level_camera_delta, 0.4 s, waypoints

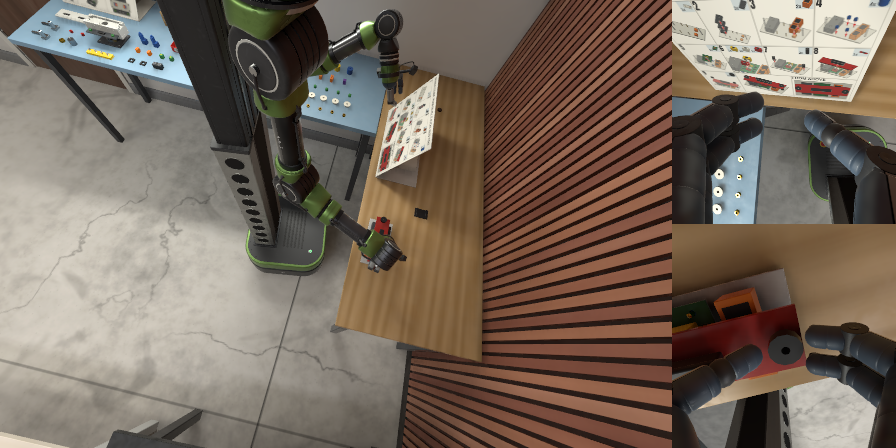R 264 1018 302, -1 100 -5, -39 -5 -92, 30, tips 0 -24 129, 12 23 131, -12 23 131. L 294 717 822, 44 89 13, -21 24 -95, 32, tips 0 25 146, 12 -24 147, -12 -24 147. Base. Camera 1069, 10 91 40, 99 -11 0

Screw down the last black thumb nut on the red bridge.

R498499500501373502499t500500500i500500500m500500500 L500500500500500500499t500500500i500499499m500500499 B500500500
